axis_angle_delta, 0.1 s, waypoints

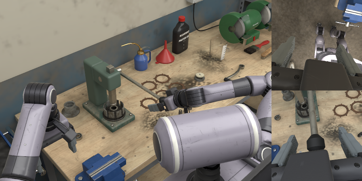R 492 -261 216, 80 0 -60, 0 -100 -1, 94. L 376 251 375, 0 0 -100, 0 -100 0, 94. Camera -240 466 1049, 62 -51 -60, -65 -76 -3

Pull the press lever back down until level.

right position: -2.7 -0.2 3.7; rotation: -0.13 -0.94 0.33 0.7
left position: 0.0 0.0 0.0
